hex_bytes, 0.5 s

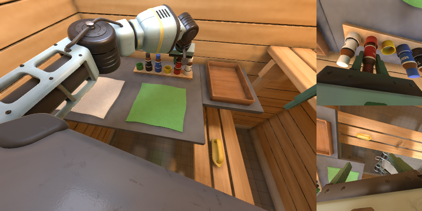R 329 199 86, 0 100 0, 26 0 -97, 110. L 115 339 538, 7 91 42, -98 0 18, 33. Base. Head 20 54. Camera 1222, 0 81 58, 100 0 0

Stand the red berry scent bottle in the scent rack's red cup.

80080080080080080000083A800889800800800FFF800800800800800
